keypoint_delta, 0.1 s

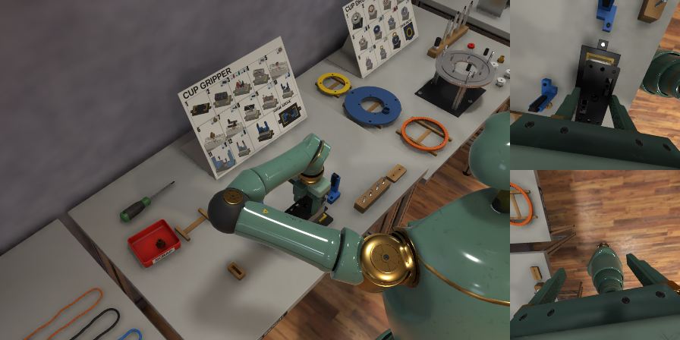R 756 952 880, 0 100 0, 82 0 -57, 110. L 137 1070 785, 1 100 -1, 71 -1 -71, 53. Base. Camera 1184, 0 76 65, 100 0 0

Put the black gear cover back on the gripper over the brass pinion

R500500500 L500502500493500508507500494 B500500500
